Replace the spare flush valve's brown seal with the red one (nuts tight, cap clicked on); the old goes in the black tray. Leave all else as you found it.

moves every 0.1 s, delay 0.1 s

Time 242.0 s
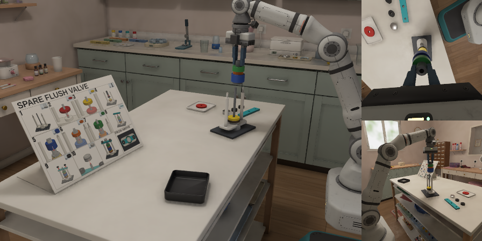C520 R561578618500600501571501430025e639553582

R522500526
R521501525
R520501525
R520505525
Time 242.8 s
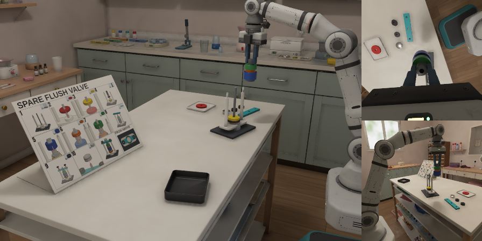C520 R577581639500600501571501430025e648550586

R507529507
R505532503
R503533502
R501533500
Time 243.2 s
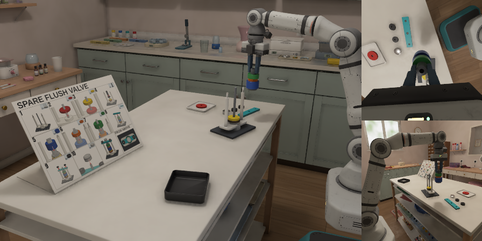C520 R581593643500600501571501430025e652549585

R500533499
R501532500
R502532501
R501531501
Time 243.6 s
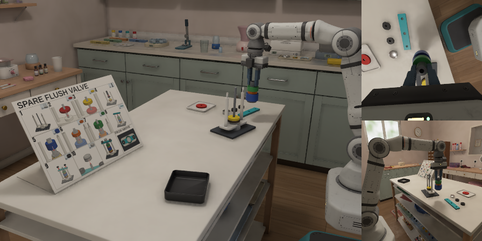C520 R581608643500600501571501430025e653549584

R499530500
R499527500
R500524501
R500520501
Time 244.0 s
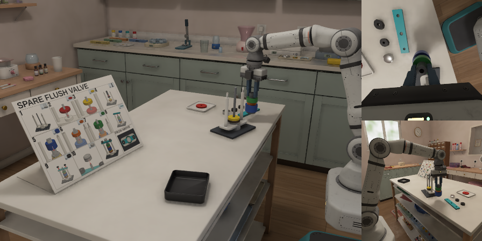C520 R581620643500600501571501430025e652549585

R500516501
R500509500
R500502500
hold
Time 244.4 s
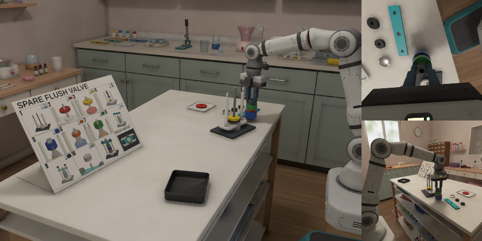C520 R581627643500600501571501430025e651549585

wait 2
R500501500
R499502500
R499503500
hold
